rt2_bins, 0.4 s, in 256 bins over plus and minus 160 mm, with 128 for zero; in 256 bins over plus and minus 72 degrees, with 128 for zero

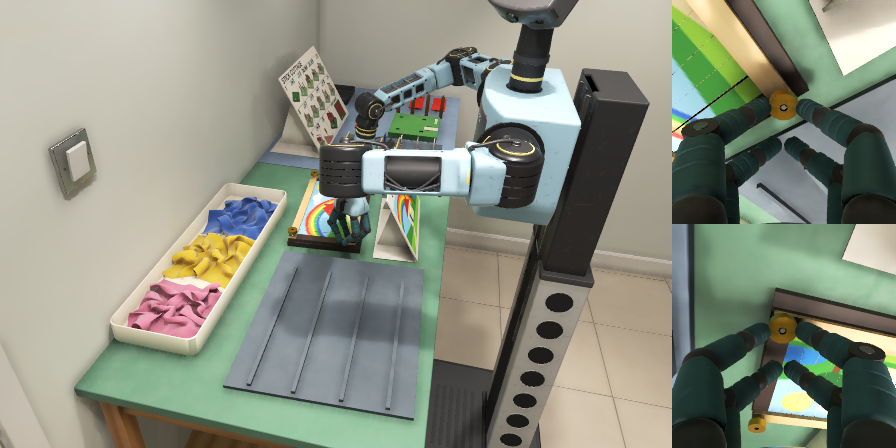R 430 -316 51, 8 3 -100, -33 94 1, 19, tips 18 -18 131, 19 17 131, -19 7 128, -19 -9 128. L 391 8 50, 4 7 -100, -87 49 0, 19, tips 18 17 130, 19 -18 131, -19 -10 128, -19 8 128. Base. Camera 181 1044 798, 19 -81 -56, -97 -24 2

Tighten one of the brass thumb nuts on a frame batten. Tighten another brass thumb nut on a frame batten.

0 128 125 128 128 128 109 244 128 125 129 128 131 129 128 129 128 128 127 128 130 126 128 128 128 109 247 128 130 129 128 123 130 128 127 129 128 129 129 128 128 128
